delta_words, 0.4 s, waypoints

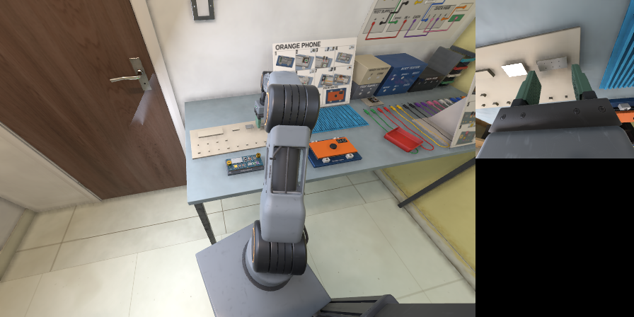R 122 507 626, 0 100 0, 97 0 23, 55. Base. Head -27 51. Camera 545, 0 77 64, 100 0 0

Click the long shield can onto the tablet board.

R left 1 down 12 tipaway 0 B500500500 E501499
